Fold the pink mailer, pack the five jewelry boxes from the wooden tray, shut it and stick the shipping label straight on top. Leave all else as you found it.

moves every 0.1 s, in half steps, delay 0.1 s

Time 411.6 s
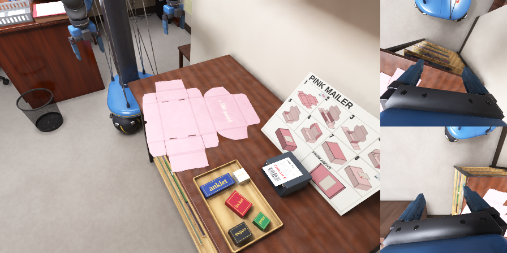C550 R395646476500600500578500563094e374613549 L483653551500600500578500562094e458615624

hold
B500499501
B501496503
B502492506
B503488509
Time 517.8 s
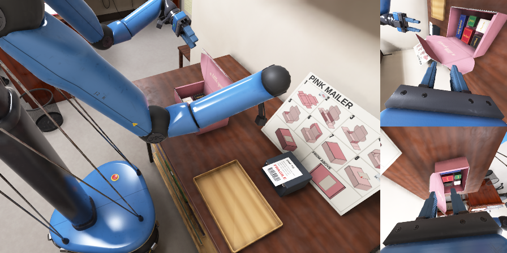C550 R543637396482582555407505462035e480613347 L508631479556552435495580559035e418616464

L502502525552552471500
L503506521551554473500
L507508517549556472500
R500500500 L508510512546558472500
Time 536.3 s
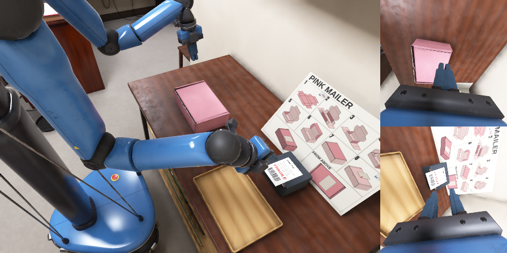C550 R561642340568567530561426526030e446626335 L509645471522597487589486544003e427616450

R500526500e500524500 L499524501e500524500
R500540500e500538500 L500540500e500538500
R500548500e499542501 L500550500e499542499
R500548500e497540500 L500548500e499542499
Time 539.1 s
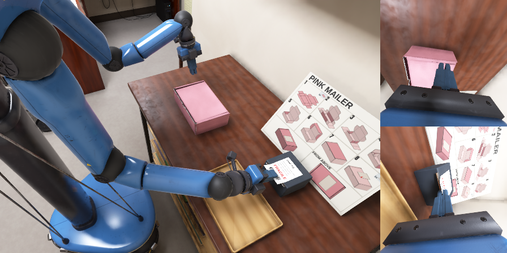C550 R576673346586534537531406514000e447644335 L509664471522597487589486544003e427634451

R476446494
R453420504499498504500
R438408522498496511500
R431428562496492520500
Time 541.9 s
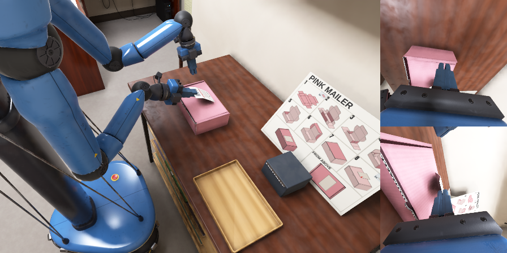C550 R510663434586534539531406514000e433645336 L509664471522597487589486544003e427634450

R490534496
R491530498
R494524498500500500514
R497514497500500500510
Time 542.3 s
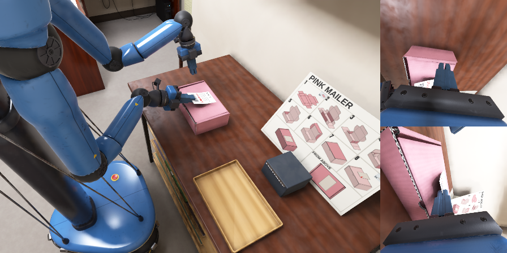C550 R509670433586533539531406514000e433645335 L509664471522597487589486544003e427634450

hold
hold
R499498499
R491494495
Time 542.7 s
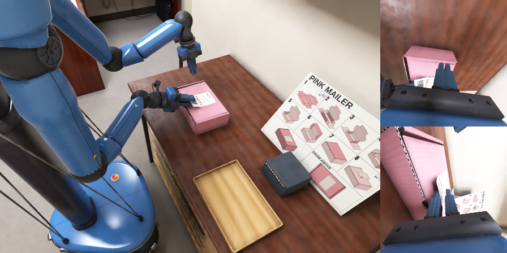C550 R508670433586534539531406514010e433645335 L509664471522597487589486544003e427634450

R480490490
R465486485
R462480477499500501530 L502500494501500501500
R480466447492506512500 L521502465503500508500
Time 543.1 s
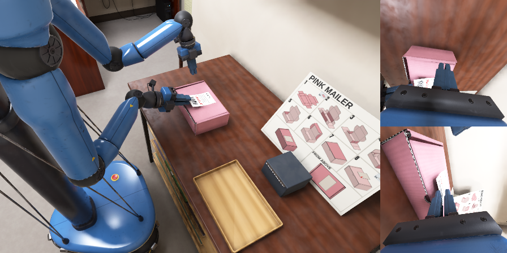C550 R502668430586534539531406514010e431645330 L509664471521597487589486544003e427634450

R502452416486510522500 L541504432508502515500
R521456398484508524500 L550504416511502518500
R533466393489506522500 L549502415511502518500
R539474393494502519500 L549502418511502518500
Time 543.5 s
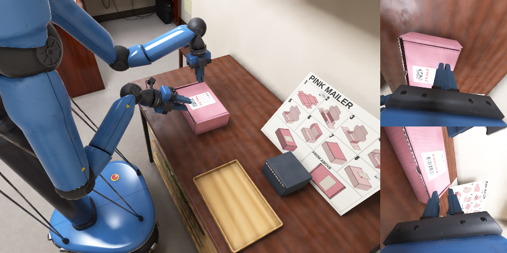C550 R505659409580552530547414521039e426643320 L519665455508599494591495542003e438628444

R539478396497496513500 L545508425509500516500
R537480401499494507500 L531532447506500511500
R534482407502494504500 L517556472503500505500
R523486438501496501500 L506554490
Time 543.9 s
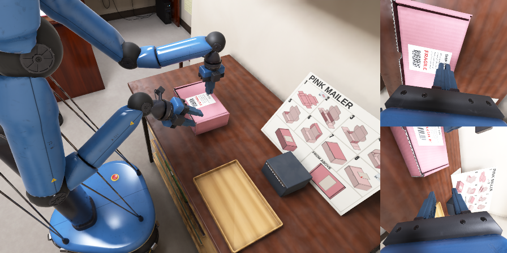C550 R513654387575558533553418524040e411640317 L526672442499600500591501542003e448621438

R508492475 L501536499
L499506501
L496482502500500500527
L484468494
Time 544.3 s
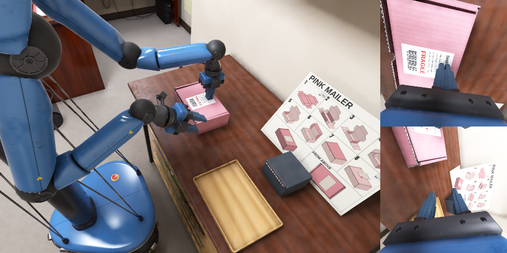C550 R514653384575558534552418524040e408640318 L526674442499600500591501542003e447622438

L466464484
L448482475
L435504471
L449522479
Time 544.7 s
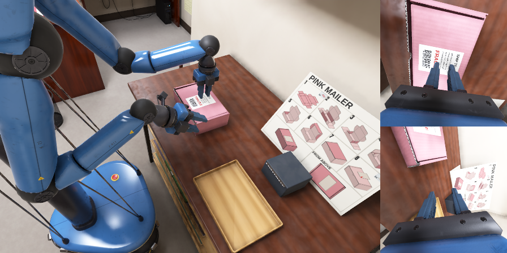C550 R515654384575558533552418524040e408640318 L516670437499600500591501542030e438629435

L480534490
L499534499
L501526501
L500514500
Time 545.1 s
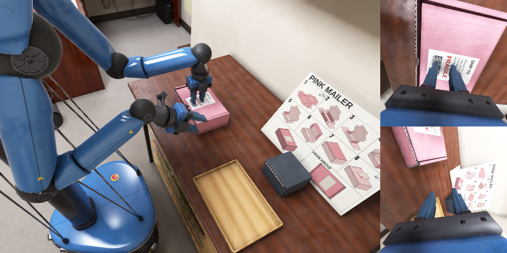C550 R514653384575558533552418524040e408640318 L514675436499600500591501542029e435631435

hold
hold
hold
hold
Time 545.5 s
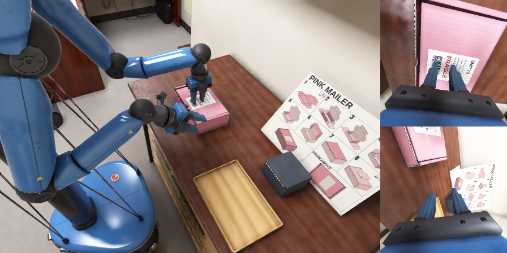C550 R514653384575558533552418524040e408640318 L514676436500600500591500542029e435631435

hold
R504502501
hold
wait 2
L499486499
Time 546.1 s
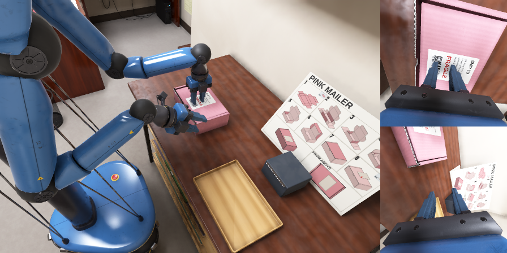C550 R515654384575557533552418524040e408640319 L514676436500600500591500542029e435631435

L497462500499500501531
L485446514501494490500
L463450529502486480500
L445460544503478476500
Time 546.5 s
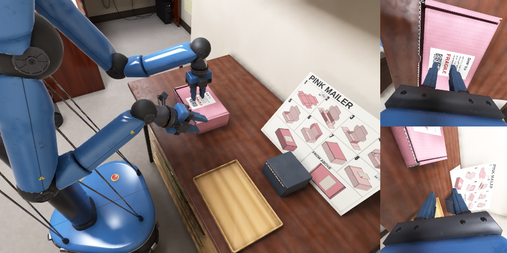C550 R515654384574558533553418524040e408640319 L511667438505600501589495545032e430634436

L432468555503472476500
L428470559503470479500
L429470562503470481500
L429470562505470483500
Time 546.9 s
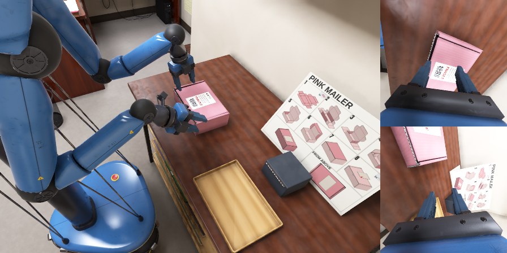C550 R515654384575558533552418524040e408640319 L497660450522597505576479561061e412641438

L428470559504468480500
L432472555504470480500
L441476552506476481500
L460484536503484487500
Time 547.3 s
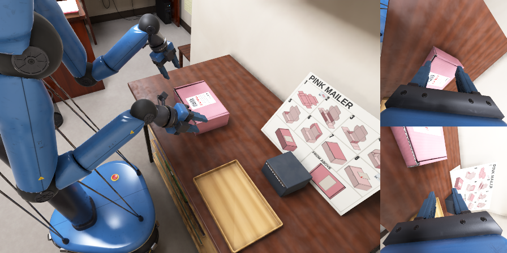C550 R515654384575558533552418524040e408640319 L482653462534593514557467575061e396645437

L478492518501490493500
L493498507
L499500501
hold
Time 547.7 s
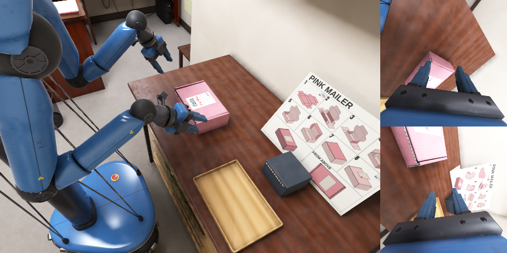C550 R515654384575558533552418524040e408640319 L477652466538591517550464578061e393645436

hold
hold
hold
hold
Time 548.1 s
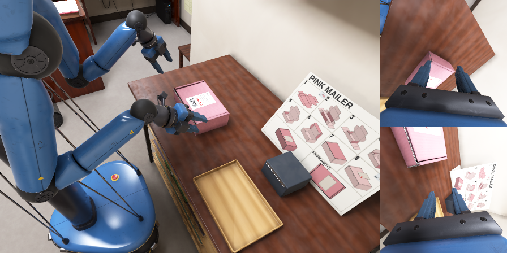C550 R515654384575558533552418524040e408640319 L477652466538591517550464578061e393645436

hold
hold
hold
hold
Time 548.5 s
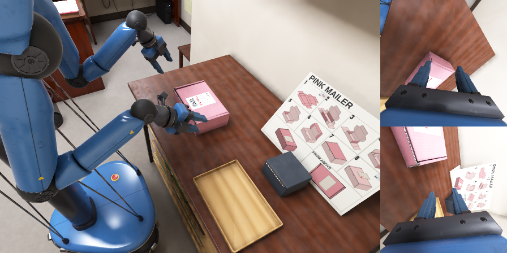C550 R515654384575558533552418524040e408640319 L477652466538591517550464578061e393645436

hold
hold
hold
hold
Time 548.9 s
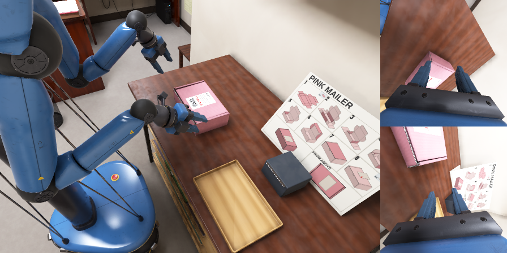C550 R515654384575558533552418524040e408640319 L477652466538591517550464578061e393645436

done
